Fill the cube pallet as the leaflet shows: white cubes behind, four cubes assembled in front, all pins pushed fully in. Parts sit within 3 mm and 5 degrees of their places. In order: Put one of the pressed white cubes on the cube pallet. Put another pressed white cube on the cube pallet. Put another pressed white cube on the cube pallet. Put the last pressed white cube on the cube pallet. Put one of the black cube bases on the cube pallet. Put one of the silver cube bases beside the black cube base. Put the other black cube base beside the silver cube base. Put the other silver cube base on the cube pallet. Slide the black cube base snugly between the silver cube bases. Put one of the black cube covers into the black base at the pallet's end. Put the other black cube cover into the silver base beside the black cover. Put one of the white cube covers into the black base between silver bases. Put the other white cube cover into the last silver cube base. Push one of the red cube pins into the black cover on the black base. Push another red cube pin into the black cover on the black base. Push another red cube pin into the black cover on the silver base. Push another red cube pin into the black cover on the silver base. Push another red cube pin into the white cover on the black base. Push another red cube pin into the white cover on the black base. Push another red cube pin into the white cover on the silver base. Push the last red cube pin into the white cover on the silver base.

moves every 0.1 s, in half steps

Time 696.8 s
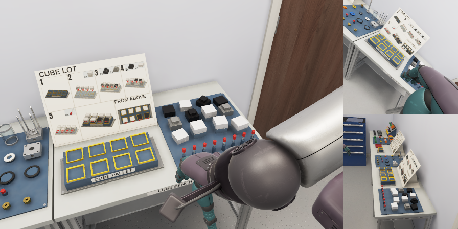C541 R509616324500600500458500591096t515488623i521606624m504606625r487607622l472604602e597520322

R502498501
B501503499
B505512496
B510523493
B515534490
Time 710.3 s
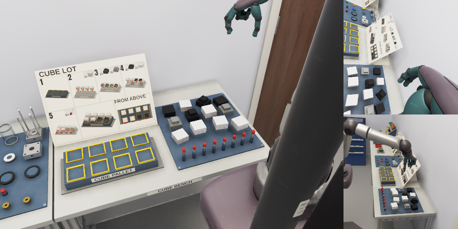C541 R558601472500600500407500538068t515505625i524589626m506589625r490540566l479539560e581532378

R499560497e501552503
R499554497e502552501
R501550498e502552501
R502548497e500550500
R501548498e499550502
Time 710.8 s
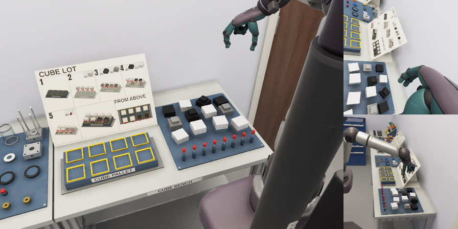C541 R558614472500600500407500538068t515505625i524589626m506589625r490540566l479539560e581544379

R499550497e499550502
R499546497e500550500
R499548497e500550500
R501546498e500550500
R501548498e499550502
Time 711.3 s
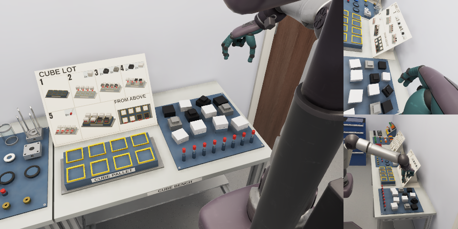C541 R558624472500600500407500538068t515505625i524589626m506589625r490540566l479539560e581555379

R501546498e500550500
R499548497e500550500
R499548497e502550501
R501546498e500550500
R501546498e500550500
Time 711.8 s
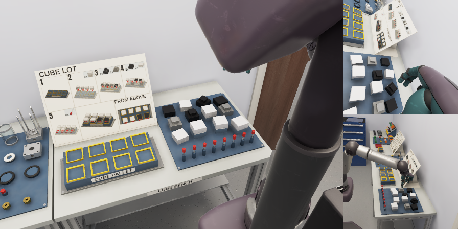C541 R558637472500600500407500538068t515505625i524589626m506589625r490540566l479539560e581567379

R501544498e500550500
R499536497e498548499
R499522497e498534499
hold
hold
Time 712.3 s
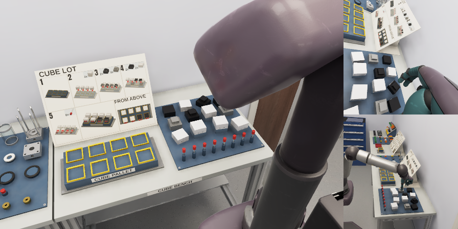C541 R557643472500600500407500538068t515505625i524589626m506589625r490540566l479539560e581576378

hold
R485516489500492500500
R469532478500482500500t500501500m500499500
R444552465500468500500t500500499
R428566456500458500500t500500499
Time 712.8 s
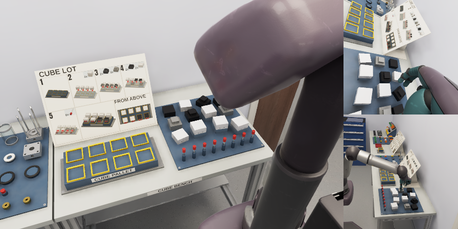C541 R551649468500600500403500525067t515506624i524589626m506588625r490540566l479539560e580576379

R418578450500452500500t500501500i500499500
R413584447500450500500i500501500
R409586445499448502500i500499500m500499500
R412584444499448502500t500501500i500500499
R421576449499454502500i500498500
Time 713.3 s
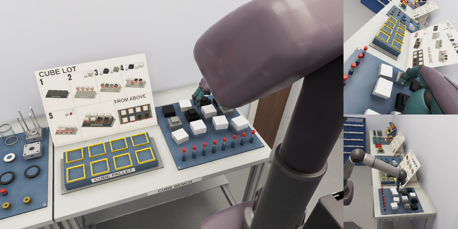C541 R531668456500600499401500485065t515507624i524588625m506587625r490540566l479539560e579580386

R433566456502460501500
R453556470502474501500
R473548482500484500500
R489530491
R498514496
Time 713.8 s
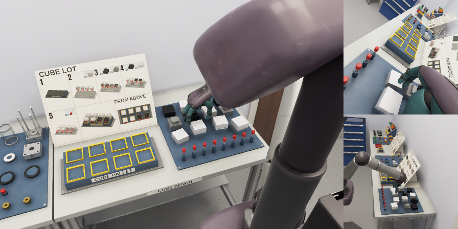C541 R522679451500600500405500469065t515507624i524587625m506587625r490540566l479539560e577584393

hold
hold
hold
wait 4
R503520499
R503540499502500501500
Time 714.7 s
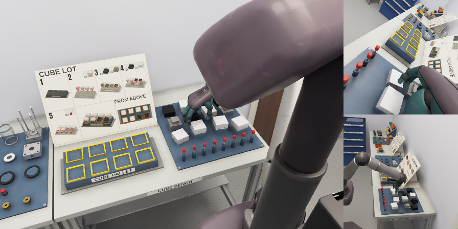C541 R523682451500600500405500469065t515507624i524587625m506587625r490540566l479539560e578585394

R503552499
R501546498
R501528498
R499512497
hold
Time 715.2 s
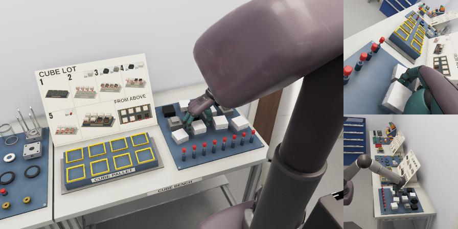C541 R523689452500600500405500469065t515507624i524587625m506587625r490540566l479539560e579588397

Rt500506500i500495500m500494500
Rt500512500i500488500m500488500
Ri500489500m500488500
Rt500507500i500497500m500497500r500500499
Rt501517497i499495499m500495498r500500497l500500498
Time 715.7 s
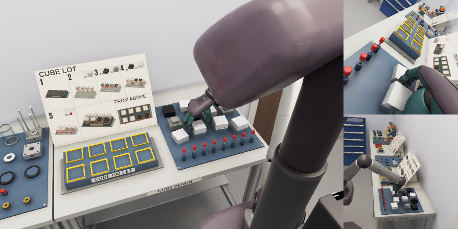C541 R523689452500600500405500469047t515516624i524578626m506578626r490540566l479539559e579588397

Rt502529493i499489498m500489496l501500497
Rt502530492i499486497m500487496r500500497
Rt502531492i499483497m500483496r500500497l501501497
Rt502530492r500500497
Rt502529492m500484496r500500497l500500498
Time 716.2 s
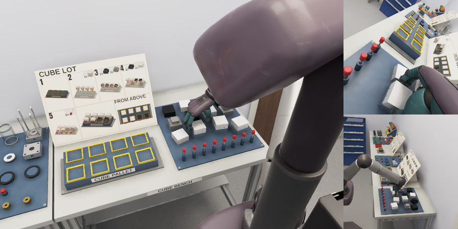C541 R523689452500600500405500469044t515518624i524577625m506577625r490540561l479540555e579588397

Rt502526493i499486497m499486496r500500497l500500498
Rt502523495i499488498m499489497l500500498
R501494498t502520496i499490498r500501498l500501498
R500472500t501519497m500490498r500501498l500501498
R494448499t501518497i499491499m500491498
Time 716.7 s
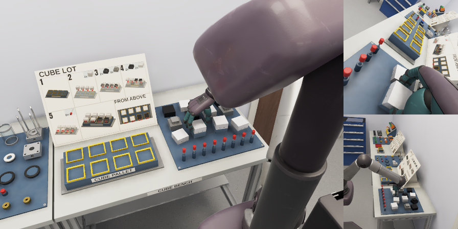C541 R523687452500600500405500469045t515517625i524577625m506577625r490541557l478541552e578588397

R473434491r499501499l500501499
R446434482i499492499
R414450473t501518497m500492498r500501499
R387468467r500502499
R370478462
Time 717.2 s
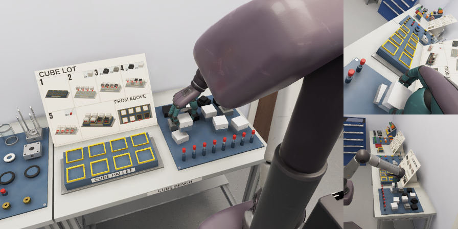C541 R509676448500600500405500469045t515517625i524577625m506577625r490542556l478542551e572583392

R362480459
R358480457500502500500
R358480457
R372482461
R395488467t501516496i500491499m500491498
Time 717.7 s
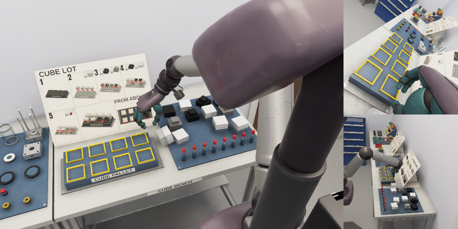C541 R477672439500600500405500470024t516532622i523570624m506570624r490543556l478542551e558583394

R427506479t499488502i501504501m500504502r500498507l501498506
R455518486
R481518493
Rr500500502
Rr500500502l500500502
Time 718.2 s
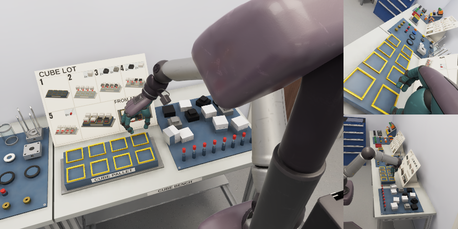C541 R466675436500600500405500470039t515520624i524574625m506574626r490541563l479540557e552585396

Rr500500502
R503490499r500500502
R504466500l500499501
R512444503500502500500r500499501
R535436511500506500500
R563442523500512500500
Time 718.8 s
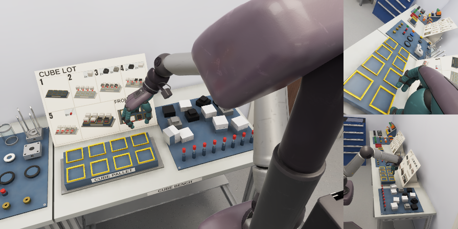C541 R467669436500600500404500471039t515520624i524574625m506574626r490540566l478539559e554582392

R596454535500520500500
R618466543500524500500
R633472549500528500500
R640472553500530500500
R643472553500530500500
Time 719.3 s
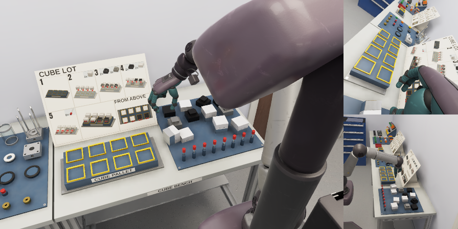C541 R491660446500600500401500488040t515520624i524574625m506574626r490540566l478539559e565576383

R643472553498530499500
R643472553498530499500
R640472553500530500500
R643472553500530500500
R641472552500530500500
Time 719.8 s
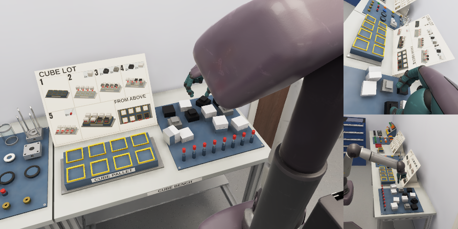C541 R526653459499600500401499514040t515520624i524574625m506574626r490540566l478539559e574574378

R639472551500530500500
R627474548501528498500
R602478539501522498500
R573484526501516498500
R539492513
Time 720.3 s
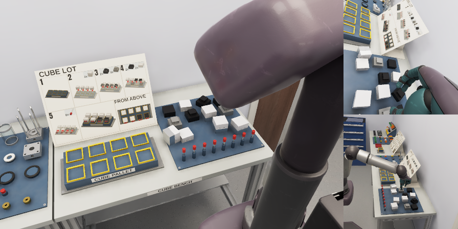C541 R552647469500600500406500533040t515520624i524574625m506574626r490540566l478539559e580575378

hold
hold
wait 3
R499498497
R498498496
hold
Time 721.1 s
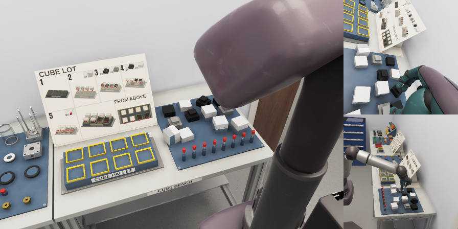C541 R554647470500600500406500535040t515520624i524574625m506574626r490540566l478539559e580575378

hold
hold
R481510489493506505500t500499500i500501500m500501500
R458522480488514509500t500497500i500503500m500503500
R428538468479524516500
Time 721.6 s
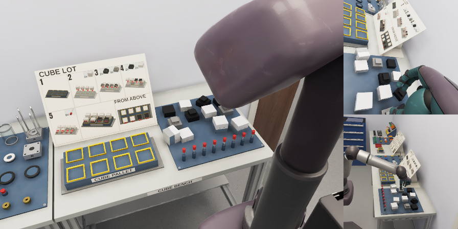C541 R549650468496600495408498539043t515518624i524576625m506576626r490540566l478539559e580575378

R408548459475530520500t500496500i500504500m500504500
R396556452470534524500t500497500
R389558448470536524500t500496500i500504500m500504500
R388560447469538526500
R387560448469538526500t500495500i500504500m500504500
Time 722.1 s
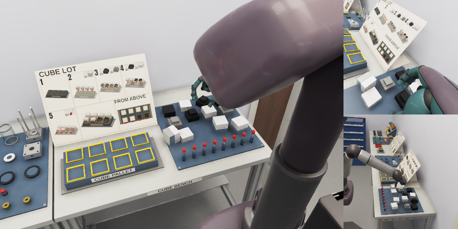C541 R526661458477595478421495561052t515513624i524581625m506581626r490540566l478539559e576574378

R389562448469538526500
R391562449470536524500t500496500i500504500m500504500
R401556452474532522500
R416550458477528519500
R442544469485520514500
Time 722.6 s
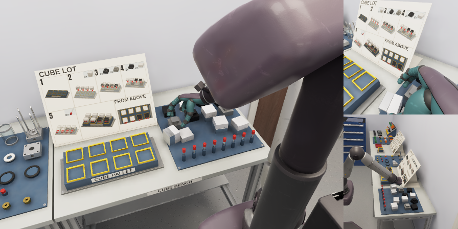C541 R500675446451581467443499582062t515509625i524585625m506586626r490540566l478539559e575577383

R465540480491512508500
R484526491
hold
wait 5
R503498499
hold
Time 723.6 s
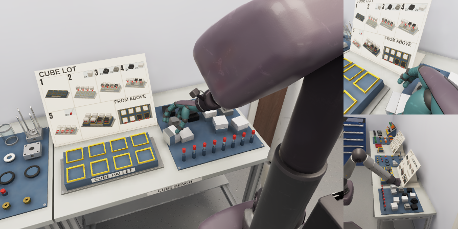C541 R497680444448579466446500584062t515508625i524585625m506586626r490540566l478539559e576580387

hold
hold
R501512498500502500500e499506509
R500526500e505514519
R501542498e512526530
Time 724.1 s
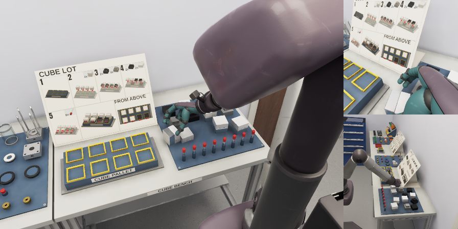C541 R497682444448579466446500584062t515508625i524585625m506586626r490540566l478539559e577581389

R501548498e518534536
R501546498e519534534
R501538498e518528529
R501522498e511518518
Re505508507
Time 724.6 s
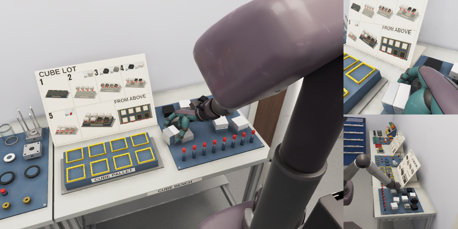C541 R497691444448579466446501584062t515508625i524585625m506586626r490540566l478539559e580587395

hold
Rt500506500i500494500m500494500
Rt501503500i500498500m500498500
Rt501513499i499494500m500494499r500500499l501500499
Rt500504500i500495500m500494500r500500501l501500500
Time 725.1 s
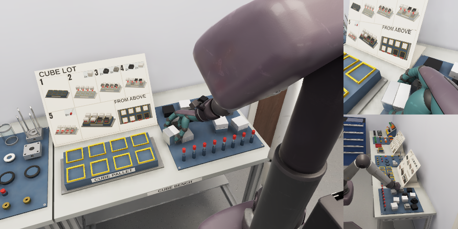C541 R497691444448579467446500584052t515514624i524581625m506582625r490540566l479539559e581587396

Rt500504500i500495500m500495500r500500501
Rt500503500i500498500m500498500
Rt501517497i499493499m500494498r500501498l500501498
Rt502528493i499488498m500488496r500500497l500500497
Rt503531492i499485498m499486496r500500497
Rt503531491i499483497m499484496r500500497l501500498
Rr500500497l501501498
Rt503529492i498485497m500485496r500500497l501501498
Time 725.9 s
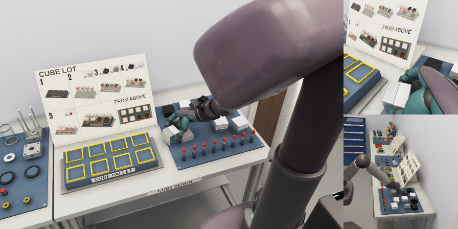C541 R497691444448579467446500584044t515519624i524577625m506578625r490540561l479540555e581587396

Rt502527493i499486497m500487496r500500497l500500498
Rt502524494i499488498m500488497l500500498
R501496498t502520496i499490499m500490498r500501497l500500498
R501476498t502519496l500501498
R498452499t502518497i499490499m499491498
R492438498502498497500t502517497i499491499r499501499
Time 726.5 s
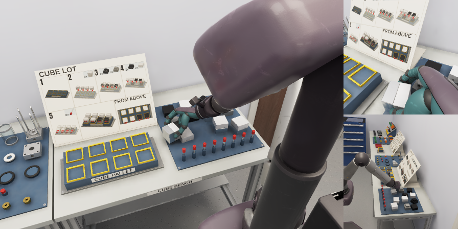C541 R497686444448579467446500584045t515518624i523578626m506578625r490541557l479541552e579585393

R482438494503494488500l500501499
R471450490503488471500t502519496m500491498r499501499
R462462490503480458500
R456472488507478448500t502521495i500489498m500490497r500501499
R456480488511476444500t502522495m500489497
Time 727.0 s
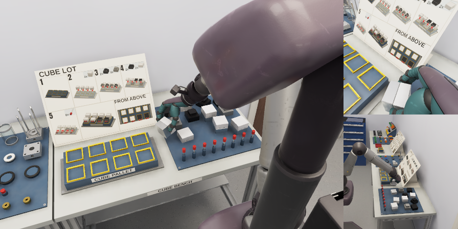C541 R490678442476590464438514577045t515518624i524578626m506578625r490542556l478542551e560575382

R453482485518478446500i499488498
R453484485522480446500t502523495
R453484482528484447500
R453486482535488448500
R452486479539494453500
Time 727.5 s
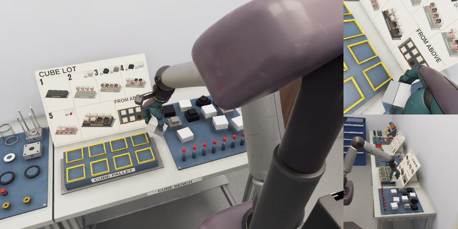C541 R481676439520596483437526573045t515518624i523578625m506578625r490543556l478542551e539573371

R454490480542500455500
R455490481546506457500
R458492480546510460500
R460492481545514462500
R463494483545520462500
